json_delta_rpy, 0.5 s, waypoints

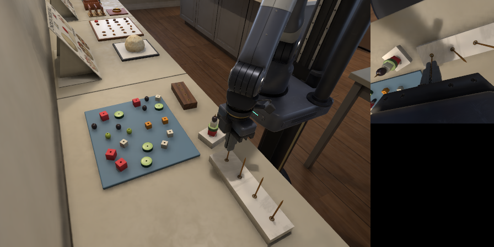R 375 204 99, 0 0 -100, 1 100 0, 3. Base. Camera 714 554 590, -35 -66 -66, -90 43 5

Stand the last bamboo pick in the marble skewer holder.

{"arm": {"position": {"x": -1.9, "y": -2.0, "z": -0.1}, "grip": 0.00}}
